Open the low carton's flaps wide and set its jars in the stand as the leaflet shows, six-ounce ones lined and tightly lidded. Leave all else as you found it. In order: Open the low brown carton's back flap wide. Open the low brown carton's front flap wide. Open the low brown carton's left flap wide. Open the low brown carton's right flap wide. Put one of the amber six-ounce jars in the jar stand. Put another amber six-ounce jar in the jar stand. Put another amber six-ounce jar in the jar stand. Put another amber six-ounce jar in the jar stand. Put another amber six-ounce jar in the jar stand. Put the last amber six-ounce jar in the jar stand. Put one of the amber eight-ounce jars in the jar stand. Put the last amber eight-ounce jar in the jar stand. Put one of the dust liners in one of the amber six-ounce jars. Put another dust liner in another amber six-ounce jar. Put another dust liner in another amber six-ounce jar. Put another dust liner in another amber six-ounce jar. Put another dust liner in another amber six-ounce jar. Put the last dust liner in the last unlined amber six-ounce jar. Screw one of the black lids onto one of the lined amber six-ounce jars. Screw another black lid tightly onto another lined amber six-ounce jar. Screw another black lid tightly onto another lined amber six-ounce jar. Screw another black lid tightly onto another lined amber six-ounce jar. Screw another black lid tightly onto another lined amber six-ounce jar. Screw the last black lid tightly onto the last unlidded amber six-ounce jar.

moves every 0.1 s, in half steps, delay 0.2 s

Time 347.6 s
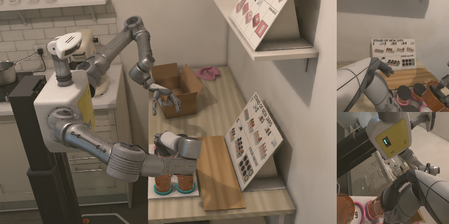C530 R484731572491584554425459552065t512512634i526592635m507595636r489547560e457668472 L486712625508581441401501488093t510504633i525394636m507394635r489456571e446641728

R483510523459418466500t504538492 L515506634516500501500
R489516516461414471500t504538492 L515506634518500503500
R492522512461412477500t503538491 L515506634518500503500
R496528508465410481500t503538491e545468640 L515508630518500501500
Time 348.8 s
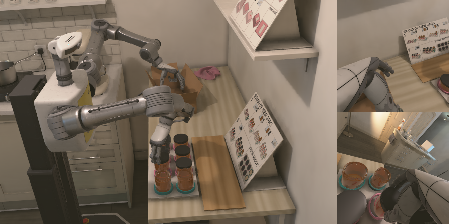C530 R480745577499600500448500414065t512512634i526592636m507595636r489547560e482649532 L493715690504594466401500488093t510504633i526394636m507394635r489456571e394648750

Rt503538491 L498498498
Rt503538491
R498500498t503538491
Rt503538491
R498500496t503538491 L498498494
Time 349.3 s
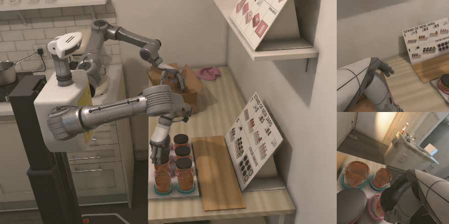C530 R480745577499600500450499414065t512512634i526592636m507595636r489547560e482649532 L493715690504594466401500488093t510504633i526394636m507394635r489456571e394648750

R498500494t503538491 L496498492
Rt503538491
Rt503538491 L498496496
Rt503538491
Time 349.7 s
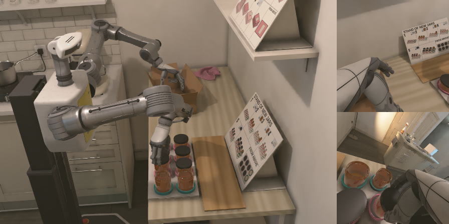C530 R480745577499600499449499414065t512512634i526592636m507595636r489547560e482649532 L493716689504594466401500488093t510504633i526394636m507394635r489456571e394648750

Rt503538491
R500504496t503538491
R502514494496500504500t503538491
R504522494494500504500t503538491e507518522
